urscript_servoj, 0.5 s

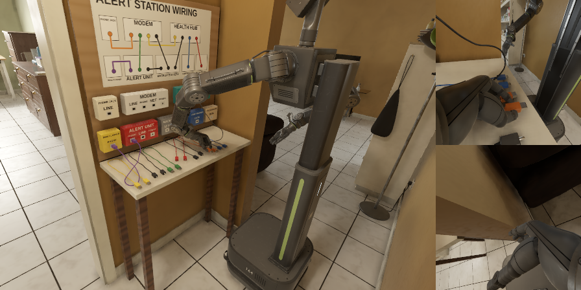R joints -50 42 0 109 97 -33 26, 209 -223 818, -3 94 -33, 70 -21 -68, 81, tips 13 -10 103, 18 89 104, 3 89 105, -11 90 102, -24 88 86. L joints 69 44 -123 67 -30 71 98, 348 247 844, -67 -2 -75, -3 100 0, 3, tips 13 -28 104, 16 -51 105, 5 -37 59, -8 -34 53, -18 -33 48. Torso joints 830. Base. Camera -367 1015 1386, 58 -68 -44, -74 -67 7
servoj([-0.8686, 0.7394, -0.0056, 1.8961, 1.6895, -0.5810, 0.4483]) # right
rq_move(0) # right
set_thumb([0.013, -0.010, 0.103]) # right
set_index([0.018, 0.089, 0.104]) # right
set_middle([0.003, 0.089, 0.105]) # right
set_ring([-0.011, 0.090, 0.102]) # right
set_little([-0.024, 0.088, 0.086]) # right
servoj([1.2042, 0.7617, -2.1525, 1.1651, -0.5262, 1.2309, 1.7071]) # left
rq_move(246) # left
set_thumb([0.013, -0.028, 0.104]) # left
set_index([0.016, -0.051, 0.105]) # left
set_middle([0.005, -0.037, 0.059]) # left
set_ring([-0.008, -0.034, 0.053]) # left
set_little([-0.018, -0.033, 0.048]) # left
set_torso([0.830])
set_base([0.000, 0.000, 0.0000])

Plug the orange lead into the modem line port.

servoj([1.2547, 0.7982, -2.1575, 1.2341, -0.5392, 1.2331, 1.7462]) # left
rq_move(255) # left
set_thumb([0.019, -0.046, 0.097]) # left
set_index([0.017, -0.030, 0.096]) # left
set_middle([0.005, -0.037, 0.056]) # left
set_ring([-0.008, -0.034, 0.050]) # left
set_little([-0.017, -0.033, 0.045]) # left
set_base([0.000, 0.000, -0.0002])
